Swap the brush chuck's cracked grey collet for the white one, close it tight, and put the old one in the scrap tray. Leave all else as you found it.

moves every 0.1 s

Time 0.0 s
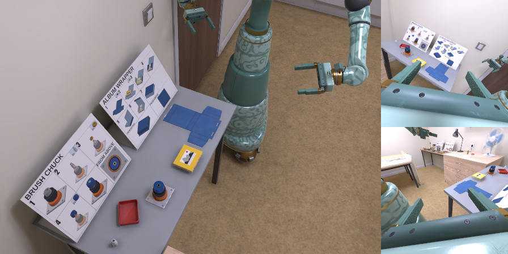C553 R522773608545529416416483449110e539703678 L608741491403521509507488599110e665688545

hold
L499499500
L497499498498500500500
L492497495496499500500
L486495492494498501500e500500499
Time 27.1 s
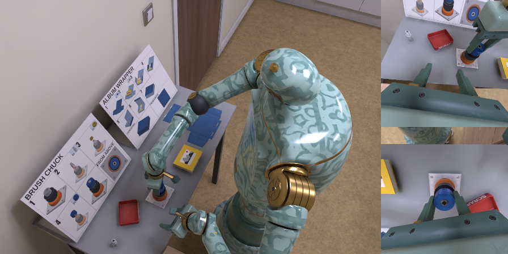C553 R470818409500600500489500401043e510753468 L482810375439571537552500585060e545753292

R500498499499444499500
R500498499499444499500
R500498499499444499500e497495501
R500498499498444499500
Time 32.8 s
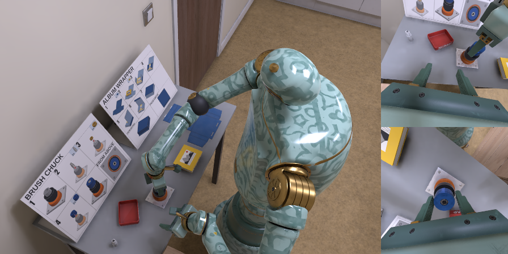C553 R470817408500600500524500403052e511753468 L482810375439571537552500585060e545753292

R501499500501554501500
R501499500500553501500
R501500500500553500500
R500500500501550500500
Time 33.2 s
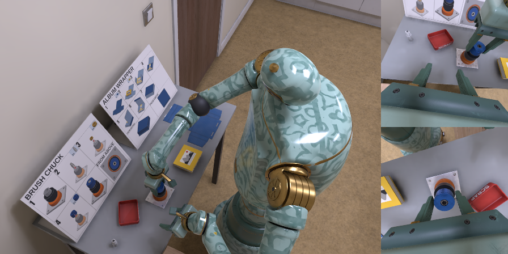C553 R470817408500600500446500416052e512754468 L482810375439571537552500585060e545753292

R500500500501532500500
hold
hold
R500499500500500500460
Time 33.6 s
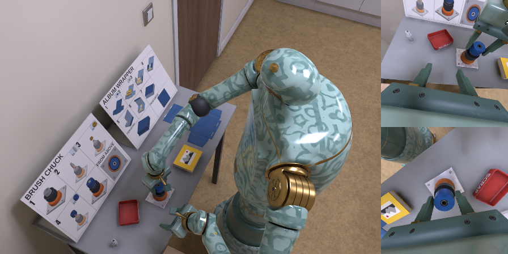C553 R470817408500600500431500427049e512754468 L482810375439571537552500585060e545753292

R500499500500500500460
R500499500500499501460
R500499500500499500490
R500499500500496500490
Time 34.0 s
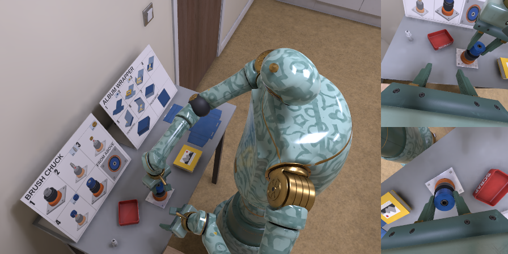C553 R470817409500600500432500426042e512754468 L482810375439571537552500585060e545753292

R500499500499477500490
R500499500499456500500
R500499500499447500500
R500499500499446499500
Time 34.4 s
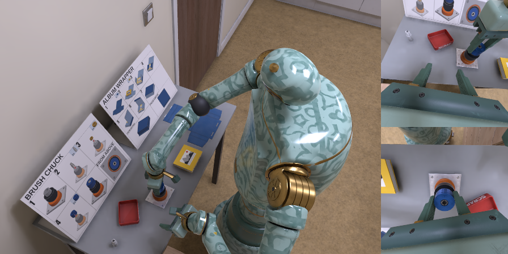C553 R470817409500600500490500401042e511754468 L482810375439571537552500585060e545753292

R500499500499445499500
R500499499499445500500
R500499499499445499500e497495501
R500499499499445499500
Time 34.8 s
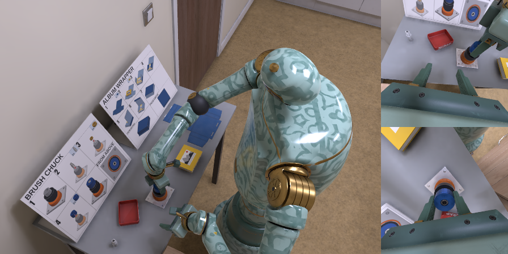C553 R470817409500600501567501426042e511752468 L482810375439571537552500585060e545753292

R500498499498445499500
R500498499498445499500
R500498499498445499500
R500498499498445498500
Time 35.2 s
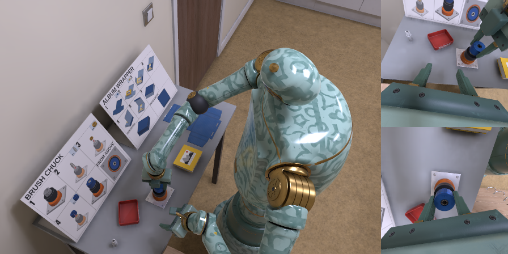C553 R470817409499600501600501499042e510752469 L482810375439571537552500585060e545753292

R500498499498445498500
R500498499498445498500
R500498499499445498500
R500498499499445498500
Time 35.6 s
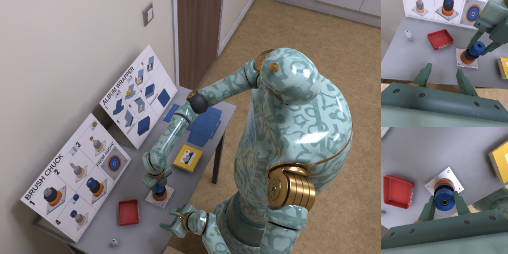C553 R470817409499600500560501580042e510751469 L482810375439571537552500585060e545753292

R501498499499445498500e497495500
R501498499500445498500
R501498499500445499500
R501497499500445499500
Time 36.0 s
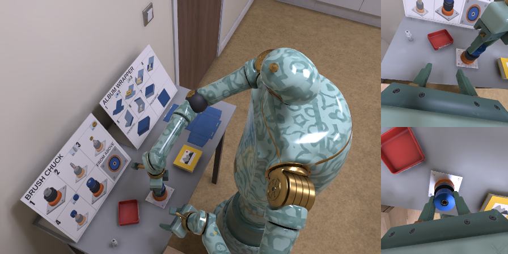C553 R470817409499600500491500600042e509750470 L481810375439571537552500585060e545753292

R501497500500445499500
R500497500499445499500
R500497500499445499500
R500497500499448499500
